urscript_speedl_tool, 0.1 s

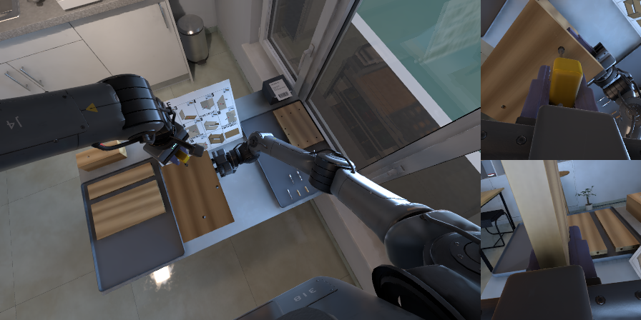R -159 752 212, -92 -2 -38, -38 0 92, 20. L -175 547 203, -1 100 2, 56 -1 83, 26. Base. Camera 958, 0 94 33, 100 0 0

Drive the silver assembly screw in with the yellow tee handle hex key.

speedl(in_tool([0.000, 0.000, 0.000, 0.00, 0.00, 0.00]), a=5) # right
rq_move(254) # right
speedl(in_tool([0.002, 0.003, -0.025, 0.00, 0.00, -0.09]), a=5) # left
rq_move(255) # left
set_base([0.000, 0.000, 0.00])
